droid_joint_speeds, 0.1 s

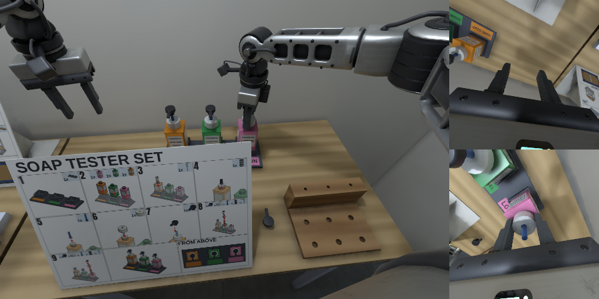R joints 88 37 -100 75 -88 79 163, 534 -226 142, 0 0 -100, 82 -57 0, 38. L joints 96 27 -93 67 -85 92 39, 555 168 253, 0 0 -100, 2 100 0, 50. Torso joints 484. Base. Head -17 49. Camera 114 -23 534, 63 -20 -75, -30 -96 0

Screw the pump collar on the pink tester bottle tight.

[0.00, -0.02, 0.01, -0.04, 0.03, 0.02, -0.02, 0.72, 0.00, 0.00, 0.00, 0.00, 0.00, 0.00, 0.00, 0.54, 0.000, 0.000, 0.000, 0.00, 0.00, 0.00]
